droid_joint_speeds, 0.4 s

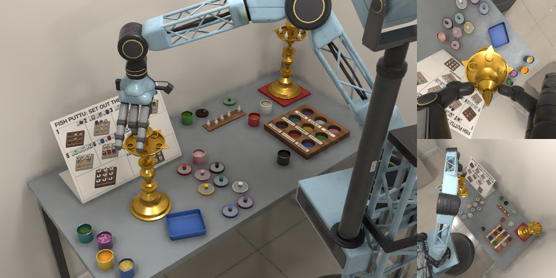R joints -35 36 39 79 -22 73 -75, 432 639 349, -2 0 -100, -87 49 1, 44, tips 0 -35 158, 30 122 160, 0 32 160, -30 125 157. Torso joints 458. Base. Camera -792 842 1284, 74 -25 -63, -32 -95 0

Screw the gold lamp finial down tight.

[0.03, 0.00, 0.05, 0.02, -0.03, 0.00, -0.22, 0.71, 0.000, 0.000, 0.000, 0.000, 0.000, 0.000, 0.000, 0.000, 0.000, 0.000, 0.000, 0.000, 0.000, 0.000, 0.000, 0.000]
